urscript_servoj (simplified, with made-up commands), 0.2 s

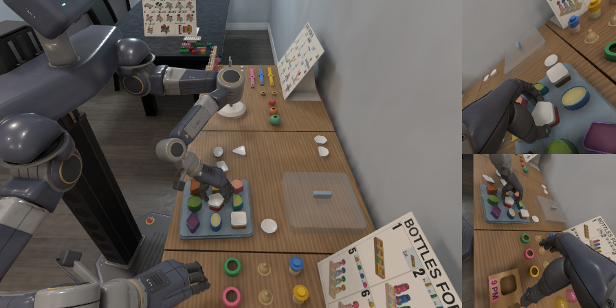R joints 85 78 -64 94 109 -93 -48, 400 -361 212, 0 0 -100, 50 86 0, 96, tips 15 -12 123, 21 106 124, 4 106 125, -13 107 122, -28 104 102. L joints 6 83 -107 112 45 -98 124, 386 -1 54, 2 -1 -100, -97 -24 -2, 45, tips 14 -15 124, 24 -75 125, 6 -75 125, -10 -43 56, -22 -42 51. Torso joints 492. Camera 564 -514 759, -17 71 -68, 97 22 -2
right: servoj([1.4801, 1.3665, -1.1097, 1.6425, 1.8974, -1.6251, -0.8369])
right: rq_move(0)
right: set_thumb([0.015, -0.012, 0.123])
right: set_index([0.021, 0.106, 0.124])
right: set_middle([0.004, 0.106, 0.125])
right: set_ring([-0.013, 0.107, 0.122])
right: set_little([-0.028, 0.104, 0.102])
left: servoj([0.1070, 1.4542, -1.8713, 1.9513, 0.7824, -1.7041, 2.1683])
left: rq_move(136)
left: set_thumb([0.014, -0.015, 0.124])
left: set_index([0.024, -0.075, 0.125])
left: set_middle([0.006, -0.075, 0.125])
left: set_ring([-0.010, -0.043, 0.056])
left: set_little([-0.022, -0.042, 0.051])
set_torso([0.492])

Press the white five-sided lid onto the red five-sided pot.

left: servoj([0.1054, 1.4504, -1.8746, 1.9484, 0.7784, -1.7022, 2.1696])
left: rq_move(176)
left: set_thumb([0.016, -0.034, 0.121])
left: set_index([0.023, -0.066, 0.124])
left: set_middle([0.006, -0.067, 0.123])
left: set_ring([-0.010, -0.043, 0.055])
left: set_little([-0.021, -0.041, 0.051])
